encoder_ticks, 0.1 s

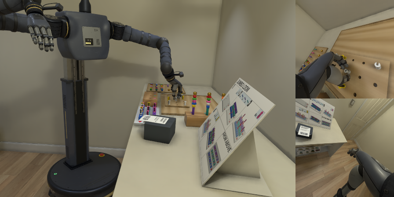R joints 67 97 -48 130 78 -77 46, 415 -400 351, 0 0 -100, 98 -18 0, 96, tips 15 -30 113, 21 123 113, 4 124 114, -13 124 110, -29 118 91. L joints 69 57 -100 99 49 -93 142, 473 404 45, 0 0 -100, 0 -100 0, 22, tips 15 -28 124, 24 -65 126, 7 -66 125, -10 -40 66, -21 -39 59. Torso joints 749. Base. Camera 1311 -761 410, -66 70 -26, 72 69 4
2813,3149,1502,3522,2938,1174,2568,96,15,-30,113,21,123,113,4,124,114,-13,124,110,-29,118,91,2835,2693,908,3172,2603,987,3660,22,15,-28,124,24,-65,126,7,-66,125,-10,-40,66,-21,-39,59,749,0,0,2048

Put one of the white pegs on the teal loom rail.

2813,3149,1502,3522,2938,1174,2568,96,15,-30,112,21,123,113,4,123,114,-13,124,111,-29,120,90,2830,2689,908,3167,2601,990,3663,12,15,-34,124,24,-59,126,7,-61,125,-10,-40,66,-21,-39,59,749,0,0,2048
